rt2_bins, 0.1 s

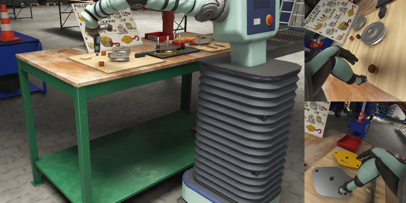R 552 -397 995, 0 53 -85, 100 0 0, 59, tips 13 -9 103, 13 89 104, 5 36 62. L 478 496 927, 0 0 -100, -82 57 0, 44, tips 13 -11 105, 18 -67 106, 4 -68 105. Base. Camera -817 1302 1248, 70 -62 -35, -66 -75 1

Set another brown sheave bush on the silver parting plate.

0 128 128 128 128 128 128 68 128 128 128 128 128 128 128 128 128 128 128 128 128 128 128 116 128 128 128 128 128 128 128 128 128 128 128 128
